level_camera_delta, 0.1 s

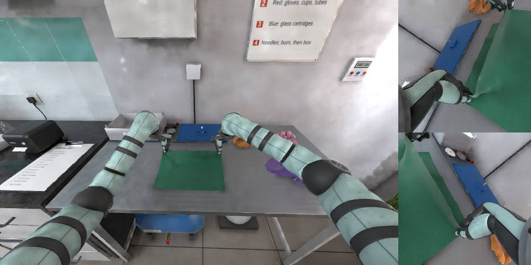R 93 437 477, 5 98 -19, -27 20 94, 0, tips 14 31 106, 16 41 105, 4 41 106. L -163 438 483, -8 98 -18, -42 -20 -89, 0, tips 10 -36 105, 18 -40 105, 3 -43 106. Base. Head 2 27. Camera 497, 0 57 82, 100 0 0

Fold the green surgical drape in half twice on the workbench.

R501510514499502499500t501522491i500487495m500493496 L499510515499498501500t505479491i498512494m501509495 B500500500
